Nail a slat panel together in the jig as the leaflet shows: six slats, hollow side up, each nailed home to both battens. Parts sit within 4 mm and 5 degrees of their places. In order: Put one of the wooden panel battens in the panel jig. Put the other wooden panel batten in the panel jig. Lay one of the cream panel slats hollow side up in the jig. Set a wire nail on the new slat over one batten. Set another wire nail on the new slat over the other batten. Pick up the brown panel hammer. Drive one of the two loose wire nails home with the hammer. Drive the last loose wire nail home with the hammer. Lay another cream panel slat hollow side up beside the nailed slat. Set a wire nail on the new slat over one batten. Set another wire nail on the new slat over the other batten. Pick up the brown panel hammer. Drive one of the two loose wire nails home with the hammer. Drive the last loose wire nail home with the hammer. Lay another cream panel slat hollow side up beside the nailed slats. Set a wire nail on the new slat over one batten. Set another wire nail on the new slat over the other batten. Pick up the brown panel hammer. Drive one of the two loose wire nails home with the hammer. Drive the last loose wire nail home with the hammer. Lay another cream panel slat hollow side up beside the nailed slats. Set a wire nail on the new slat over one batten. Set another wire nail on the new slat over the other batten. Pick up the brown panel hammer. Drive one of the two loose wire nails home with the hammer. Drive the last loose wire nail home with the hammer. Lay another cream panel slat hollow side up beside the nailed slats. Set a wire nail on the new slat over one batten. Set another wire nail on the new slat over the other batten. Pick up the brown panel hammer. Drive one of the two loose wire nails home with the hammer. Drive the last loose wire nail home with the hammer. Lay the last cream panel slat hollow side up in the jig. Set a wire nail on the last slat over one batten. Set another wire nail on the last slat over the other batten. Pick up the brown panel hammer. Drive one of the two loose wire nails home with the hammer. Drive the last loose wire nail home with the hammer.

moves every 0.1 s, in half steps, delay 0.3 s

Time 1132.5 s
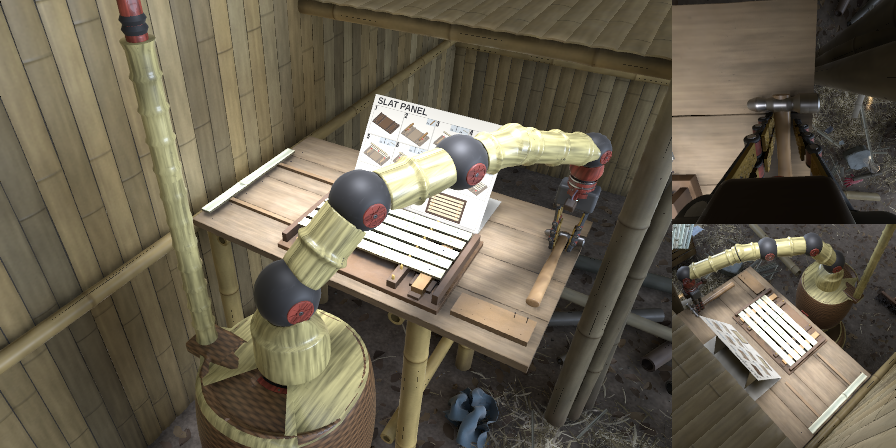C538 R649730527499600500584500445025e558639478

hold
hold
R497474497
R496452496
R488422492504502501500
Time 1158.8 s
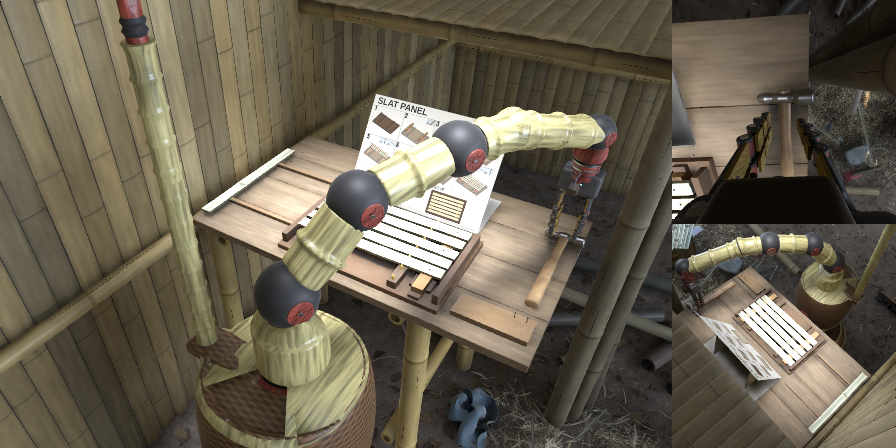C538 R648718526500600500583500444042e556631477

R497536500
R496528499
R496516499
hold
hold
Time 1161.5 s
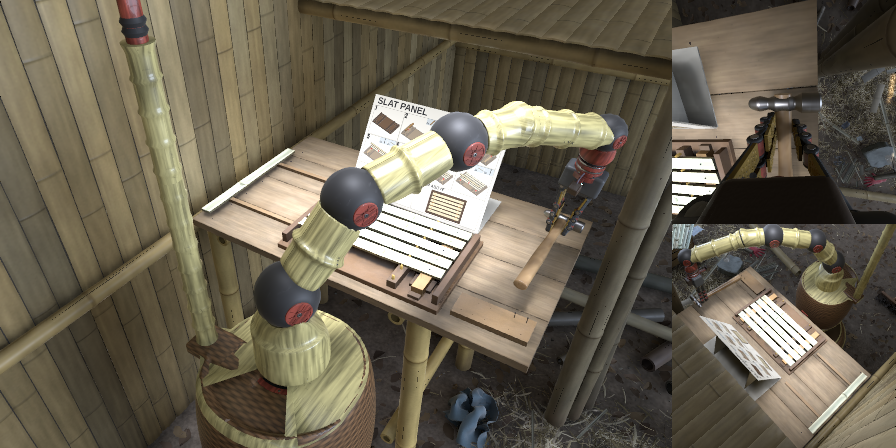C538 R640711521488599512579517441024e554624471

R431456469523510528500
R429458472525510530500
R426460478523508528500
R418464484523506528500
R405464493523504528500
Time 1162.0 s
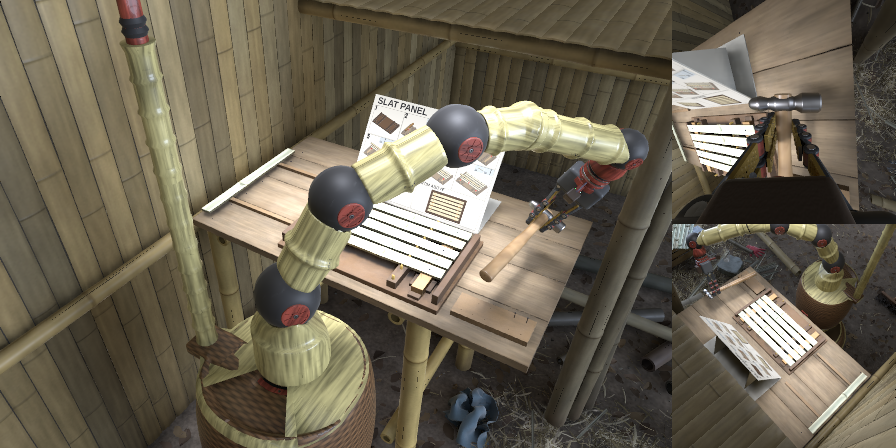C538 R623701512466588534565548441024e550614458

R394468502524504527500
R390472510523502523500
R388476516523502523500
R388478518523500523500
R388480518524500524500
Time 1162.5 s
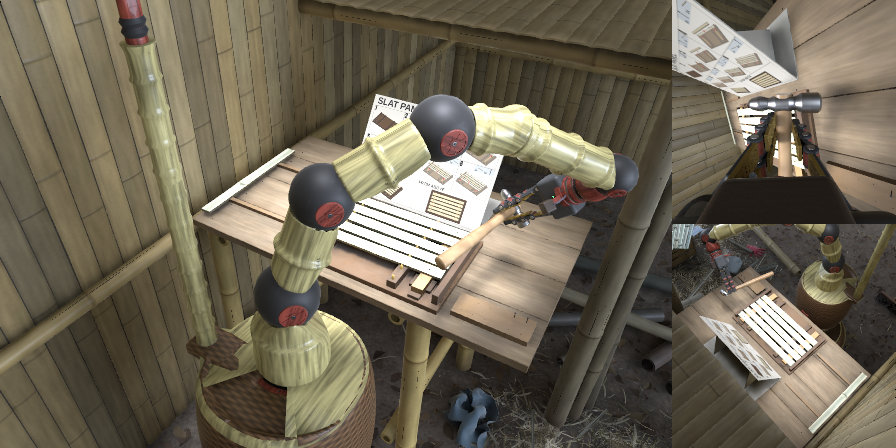C538 R599694510450568553548573451024e541606450

R389480520524500524500
R388480518524502524500
R388478518523502523500
R389478517523500523500
R391480518523500523500
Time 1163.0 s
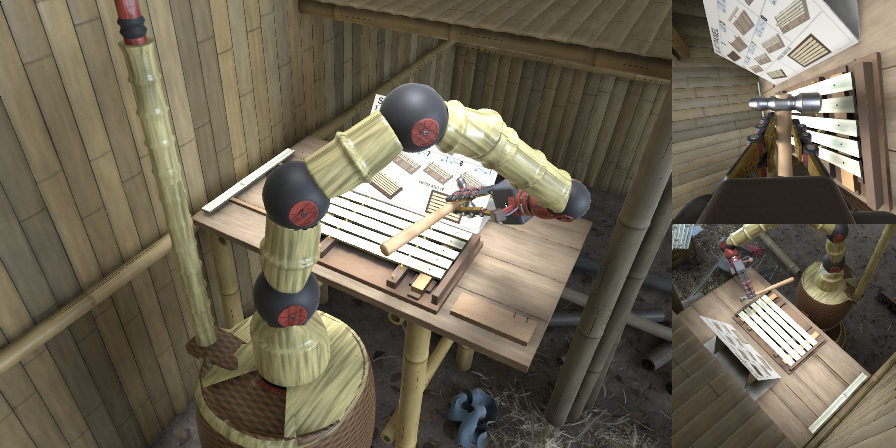C538 R570690515440545566531589468024e529600448

R389482517524500524500
R386484517523502523500
R388484516522502520500
R388486516519500517500
R388490516516498515500
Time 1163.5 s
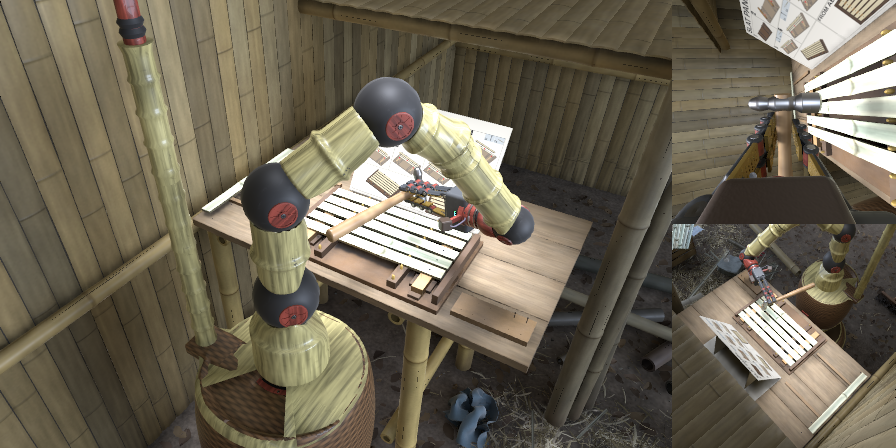C538 R545686520435521573514598485024e519597447

R389494514515498510500
R389494511515498510500
R389494511513498512500
R389496511513498512500
R389496511515498510500
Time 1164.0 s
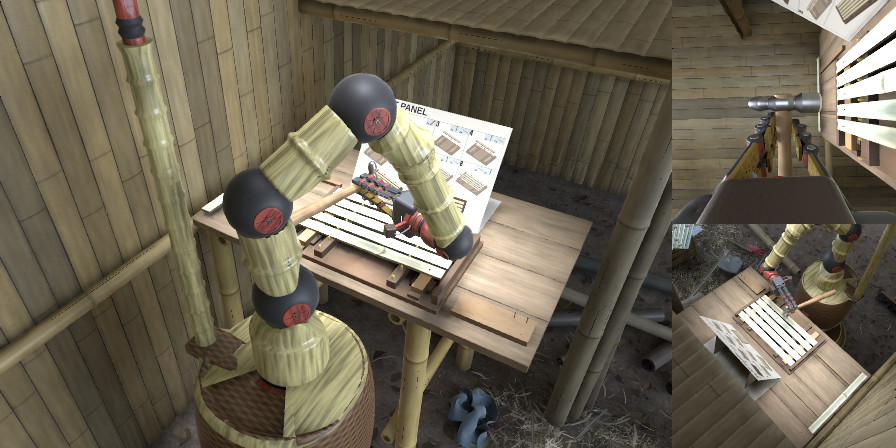C538 R516684525434500575501600501024e509596449

R396496509513500509500
R420496506509500508500
R445496502507498507500
R474496499
hold
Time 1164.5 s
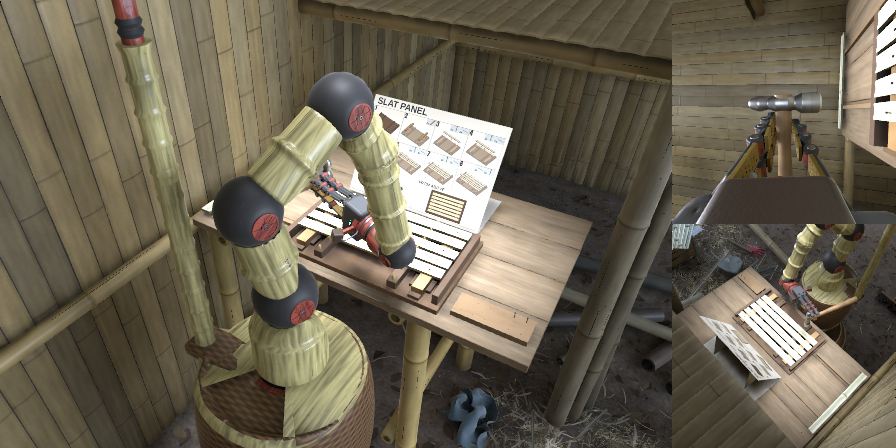C538 R487683529435484574492599513024e501597454

R500496497
hold
hold
hold
hold
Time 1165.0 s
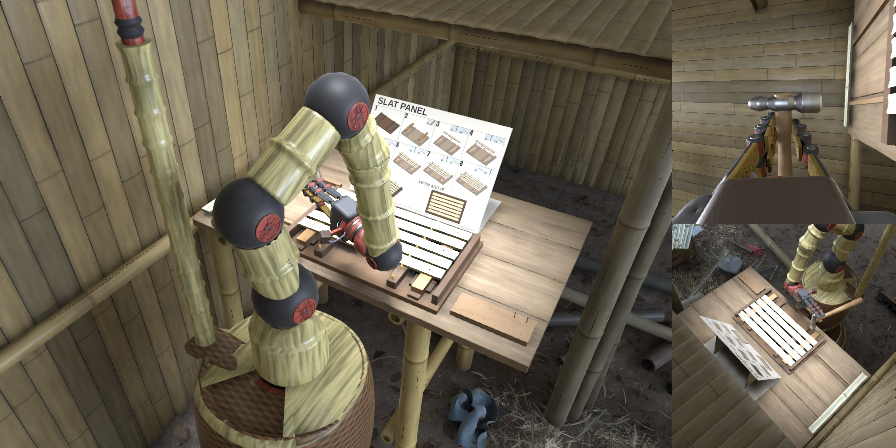C538 R480683529435480573489598516024e499598456

hold
hold
R504496496
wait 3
R497500500
R496526504497500497500
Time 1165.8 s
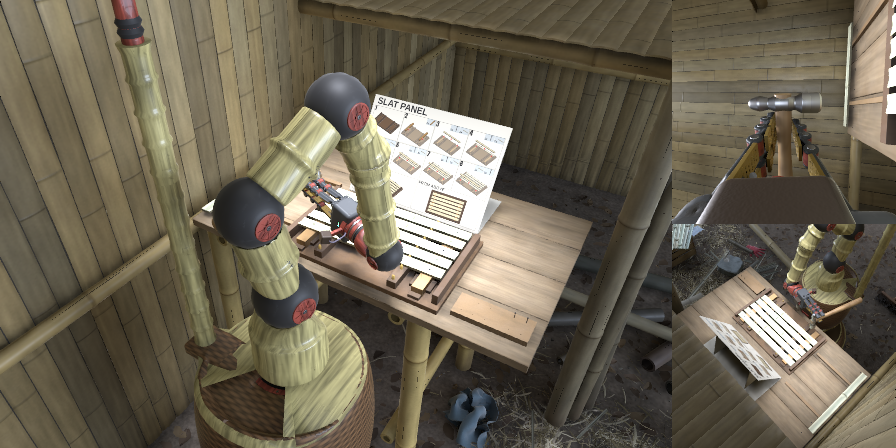C538 R480684529435481573489598516024e500598456

R488638519476502479500
R483712525463502467500
R496550504490502494500
R513358479522500520500
R501452487503500503500
R483630507478500480500
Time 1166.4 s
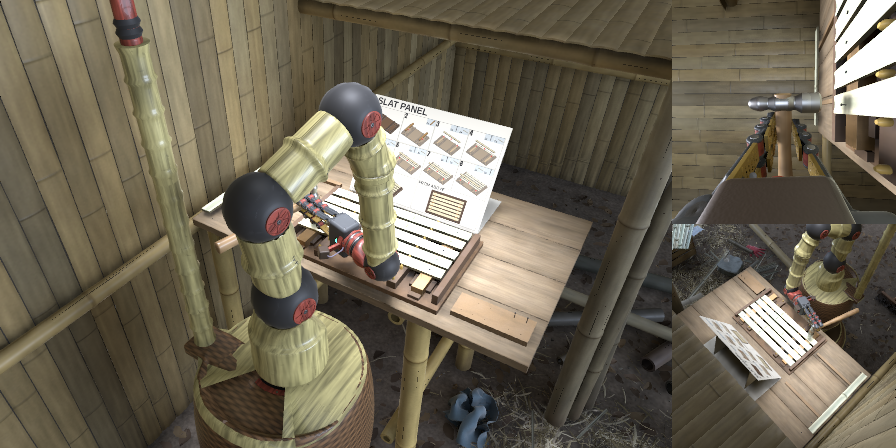C538 R478709533433498575501600503024e507608465

R498542506496500499500
R516362485523498523500
R501452487503500503500
R480628504479500479500
R495540503496500499500
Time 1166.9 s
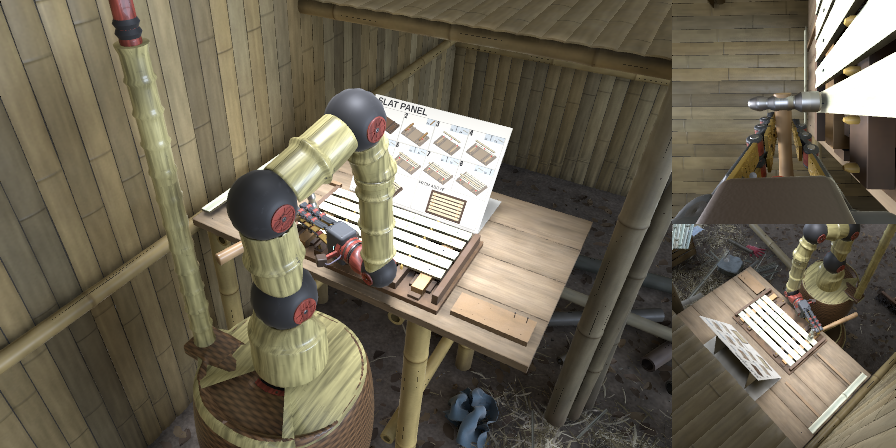C538 R478708533434496575500600505024e507609465

R516362485523498523500
R503452487501500501500
R480628504477500477500
R496540504496500499500
R516362485523500523500
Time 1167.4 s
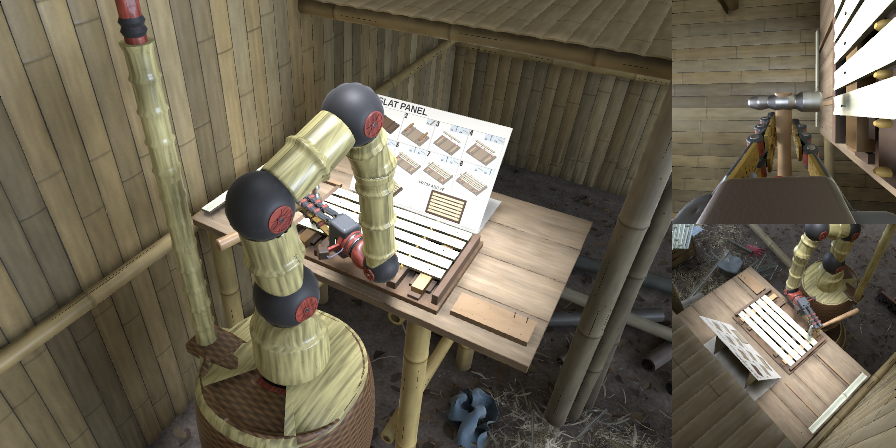C538 R478703533434493575497600507024e503603460

R503452487501500501500
R480626504479498479500
R496540504497498500500
R516362485523500523500
R503452487501500501500
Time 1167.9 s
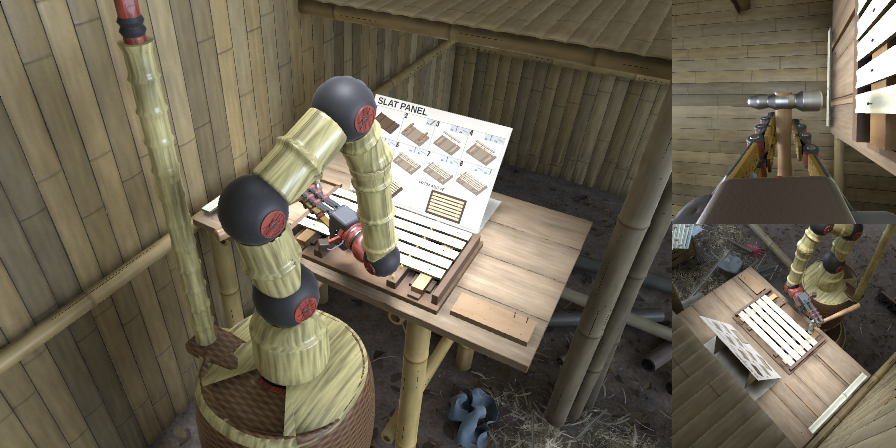C538 R478697530434493575498600507023e502602459

R480626504477500477500
R496538504496500499500
R516360485523500523500
R502452489502500504500
R482626505479500479500
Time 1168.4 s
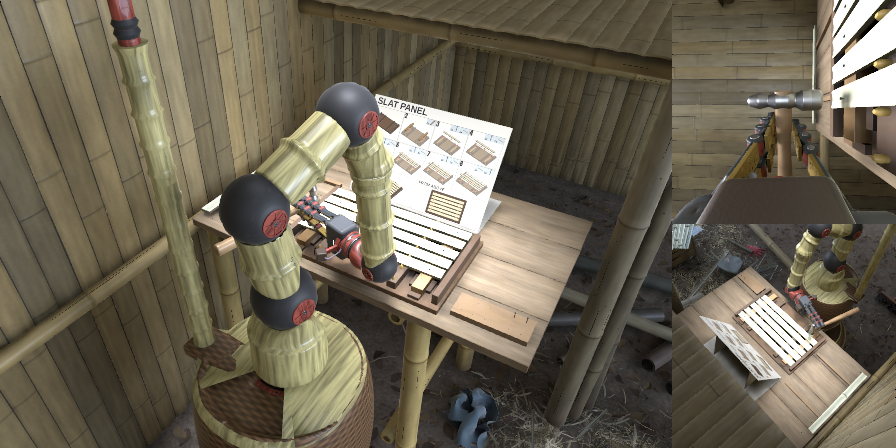C538 R476709531434499575502600503023e506608464

R496538504499500499500
R516360485524500521500
R503450487500500503500
R482626503477498477500
R496538504499500499500
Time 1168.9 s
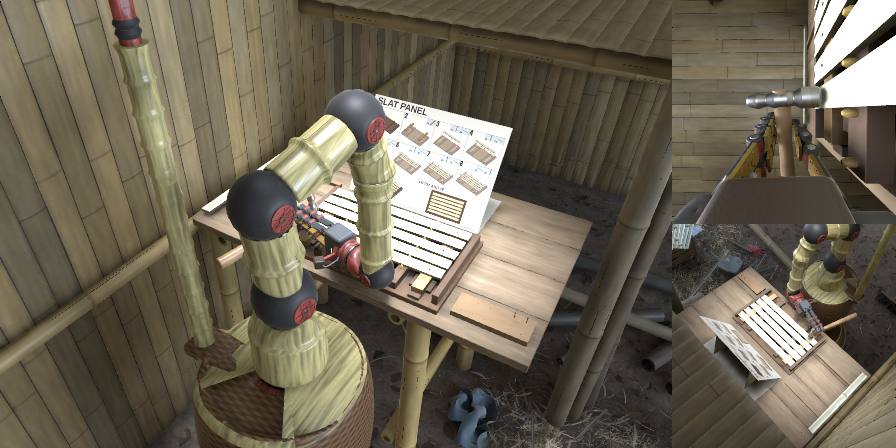C538 R476709532434496575500600505023e507609465

R516360485523500523500
R503452487502500504500
R482628503477498477500
R496540504497500497500
R516360488524500521500
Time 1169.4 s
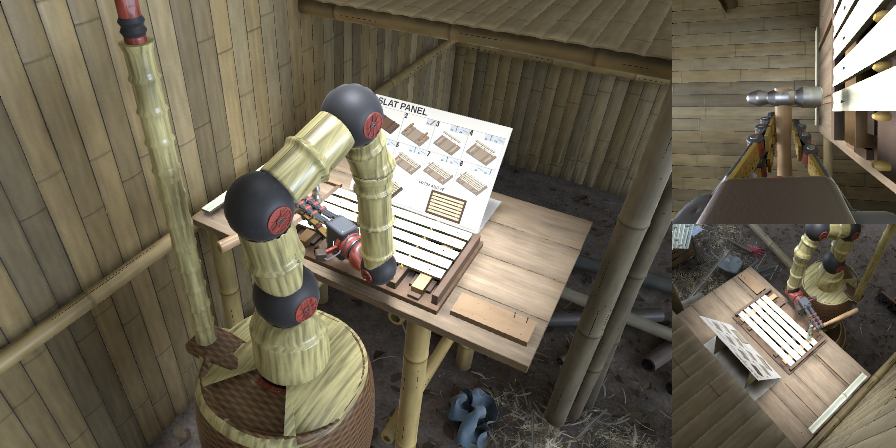C538 R478698531435490575495599509023e503603460

R504450490502500504500
R483626504479500479500
R497538503499500499500
R517338483526500525500
R514316472524498524500
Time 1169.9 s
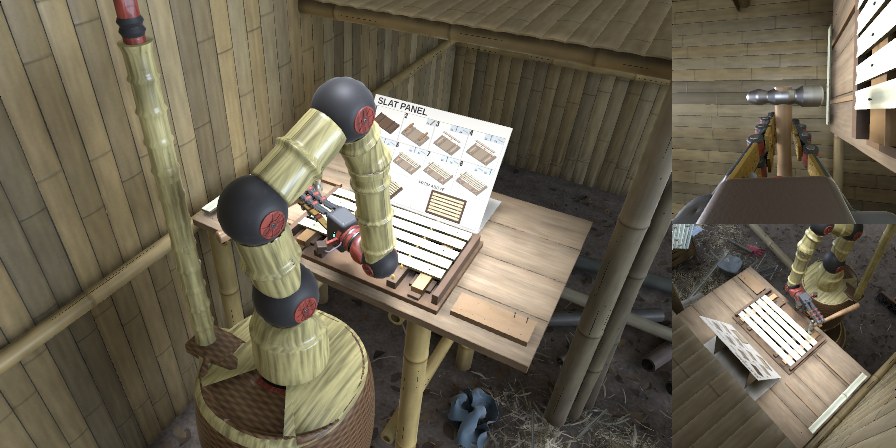C538 R478694530434489575495599510023e502602459

R499414477518498510500
R503484497
Re484514485
Re476506479
Re479502481
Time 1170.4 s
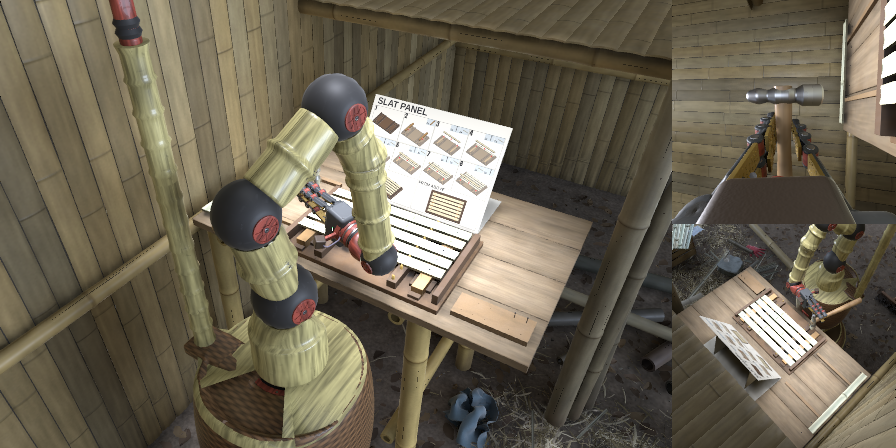C538 R477686527435483574491598515023e499599456

Re487500488
R501494499500500500500
hold
hold
R496496499498500496500
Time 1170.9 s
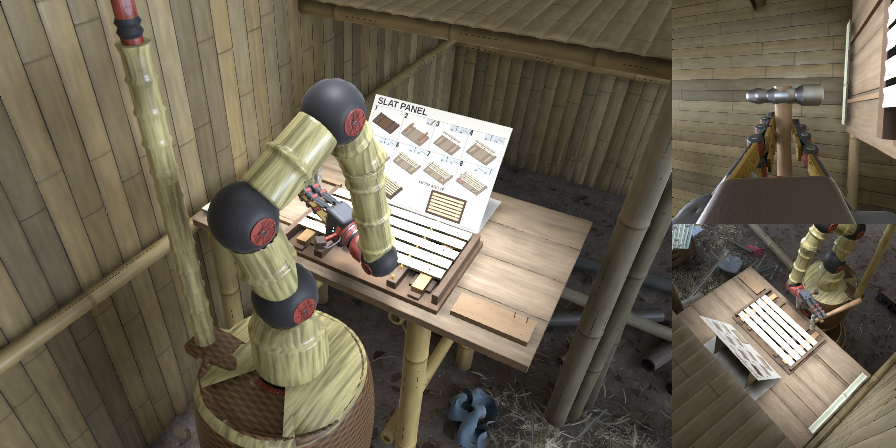C538 R477686528435480573489598517023e498601455

R490516505491500492500
R484628518472500475500
R483710522460500464500
R499552504491500492500e508520509
R512358481522500520500e451456441
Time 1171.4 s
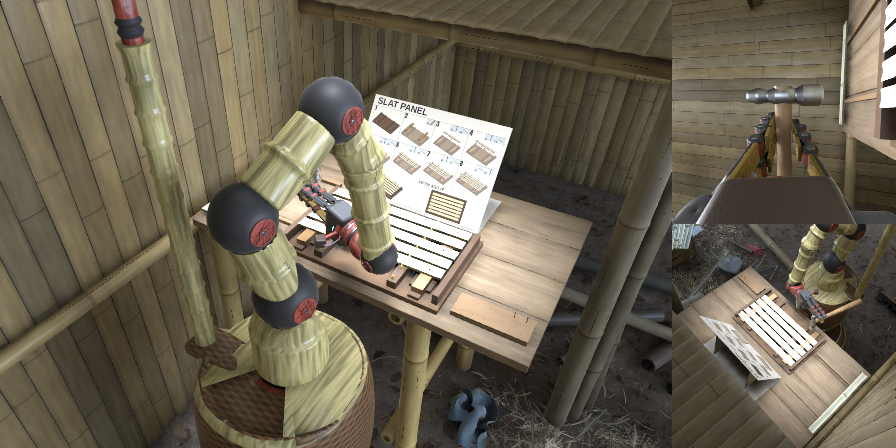C538 R477687529434485574492599514023e497599454

R502454486502500504500e481476476
R486632504476500479500
R498544506497500500500
R513358488525500522500
R502454489502500504500
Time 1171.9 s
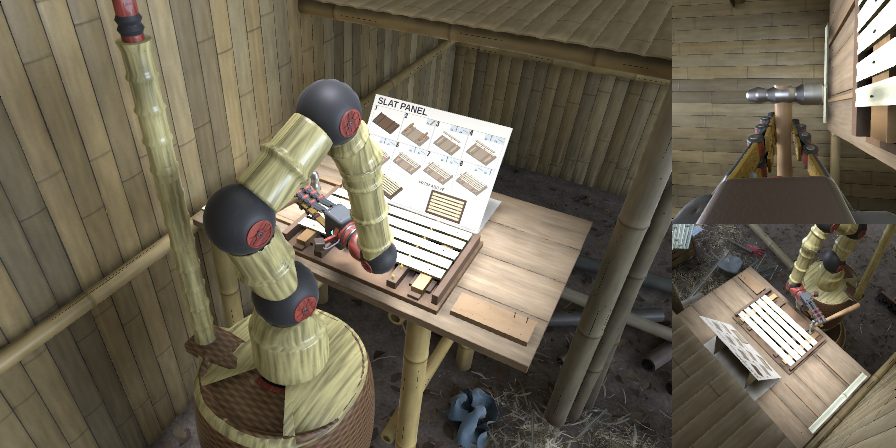C538 R475697529433498575501600505023e497601455

R485628502477500477500
R496540504497500500500
R513360488523500523500
R502452489503500503500
R484628500477498477500
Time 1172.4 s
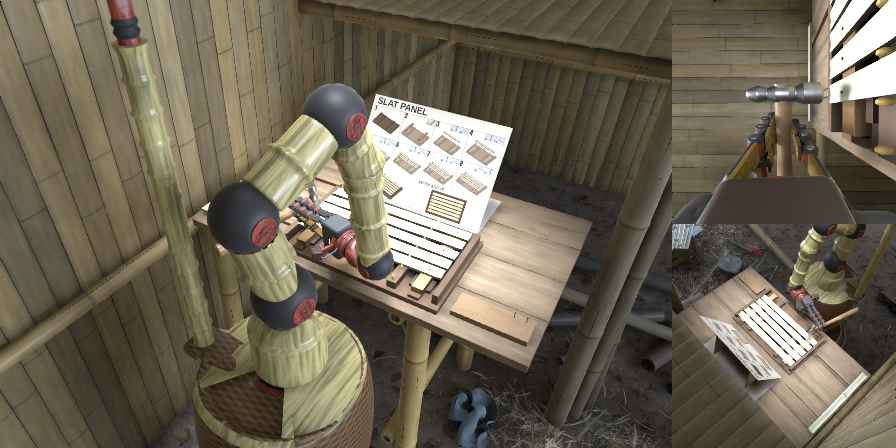C538 R474704530433501575503600502023e501606460

R497540503496500499500
R513358488523500523500
R502452489504500504500
R485628502479500479500
R497540503496500499500
